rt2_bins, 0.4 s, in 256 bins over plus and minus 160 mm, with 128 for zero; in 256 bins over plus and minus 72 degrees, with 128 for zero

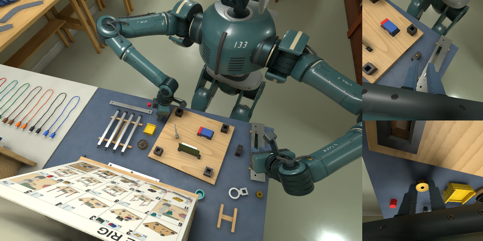R 364 -179 23, 22 -27 -94, 78 63 0, 23. L 371 272 185, -50 -40 -77, -63 78 0, 17. Base. Camera 697 226 805, -40 -33 -86, -55 83 -6

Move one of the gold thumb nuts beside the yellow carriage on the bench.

0 128 128 125 128 128 128 254 128 128 128 128 128 128 215 128 128 128
